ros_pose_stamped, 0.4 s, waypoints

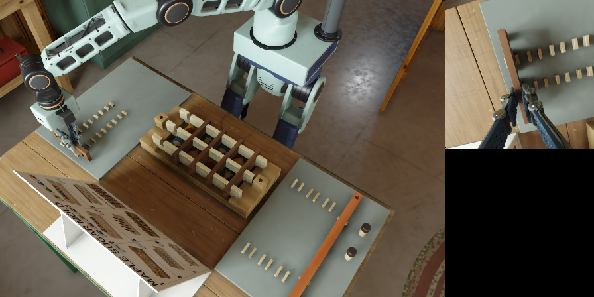R 662 -264 57, 0 0 -100, -100 0 0, 11. Base. Camera 935 483 999, -46 -34 -82, -61 79 1
pose: {position: {x: 0.6619, y: -0.2635, z: 0.0570}, orientation: {x: -0.708, y: 0.706, z: 0.001, w: 0.001}}
gripper: {position: 0.0109}
base: {forward: 0.0000, left: 0.0000, turn_left: 0.000}

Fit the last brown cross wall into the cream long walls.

pose: {position: {x: 0.6432, y: -0.2472, z: 0.0994}, orientation: {x: -0.749, y: 0.663, z: 0.001, w: 0.001}}
gripper: {position: 0.0061}
